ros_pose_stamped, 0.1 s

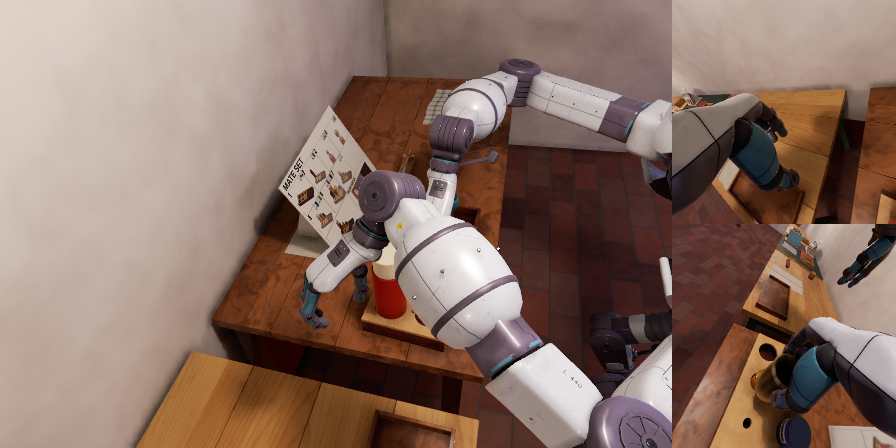R 640 84 189, -1 0 -100, 20 98 0, 51, tips 21 22 153, 31 94 155, 6 93 155. L 776 407 313, 0 0 -100, -70 -72 0, 64, tips 22 -16 153, 30 -100 155, 5 -100 155. Base. Camera 525 887 1027, 31 -66 -69, -94 -31 -13
right_pose: {position: {x: 0.6396, y: 0.0838, z: 0.1890}, orientation: {x: -0.101, y: -0.995, z: 0.002, w: 0.003}}
right_gripper: {position: 0.0511}
right_thumb: {thumb_x: 0.0212, thumb_y: 0.0220, thumb_z: 0.1530}
right_index: {index_x: 0.0307, index_y: 0.0941, index_z: 0.1547}
right_middle: {middle_x: 0.0059, middle_y: 0.0930, middle_z: 0.1546}
left_pose: {position: {x: 0.7757, y: 0.4066, z: 0.3134}, orientation: {x: 0.927, y: -0.375, z: 0.000, w: 0.001}}
left_gripper: {position: 0.0641}
left_thumb: {thumb_x: 0.0215, thumb_y: -0.0156, thumb_z: 0.1534}
left_index: {index_x: 0.0300, index_y: -0.1000, index_z: 0.1546}
left_middle: {middle_x: 0.0055, middle_y: -0.1001, middle_z: 0.1546}
base: {forward: 0.0000, left: 0.0000, turn_left: 0.000}

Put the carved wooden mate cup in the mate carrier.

right_pose: {position: {x: 0.6399, y: 0.1390, z: 0.1874}, orientation: {x: -0.075, y: -0.997, z: -0.001, w: -0.001}}
right_gripper: {position: 0.0360}
right_thumb: {thumb_x: 0.0237, thumb_y: 0.0518, thumb_z: 0.1459}
right_index: {index_x: 0.0298, index_y: 0.0736, index_z: 0.1505}
right_middle: {middle_x: 0.0070, middle_y: 0.0826, middle_z: 0.1521}
left_pose: {position: {x: 0.7755, y: 0.4067, z: 0.3133}, orientation: {x: 0.927, y: -0.375, z: 0.000, w: 0.002}}
left_gripper: {position: 0.0640}
left_thumb: {thumb_x: 0.0213, thumb_y: -0.0159, thumb_z: 0.1534}
left_index: {index_x: 0.0297, index_y: -0.1006, index_z: 0.1546}
left_middle: {middle_x: 0.0055, middle_y: -0.1001, middle_z: 0.1545}
